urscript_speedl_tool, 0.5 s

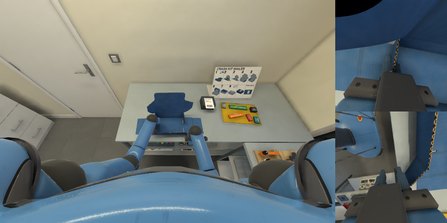R 168 865 259, 0 100 -1, -1 1 100, 32. L -109 888 448, -1 92 38, 100 0 2, 6. Base. Head 0 58. Camera 907, 0 85 53, 100 0 0

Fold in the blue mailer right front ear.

speedl(in_tool([-0.035, 0.028, 0.002, 0.01, 0.00, 0.00]), a=5) # right
rq_move(148) # right
speedl(in_tool([0.000, 0.000, 0.000, 0.00, 0.00, 0.00]), a=5) # left
rq_move(255) # left
set_base([0.000, 0.000, 0.000])
set_head([0.00, 0.00])
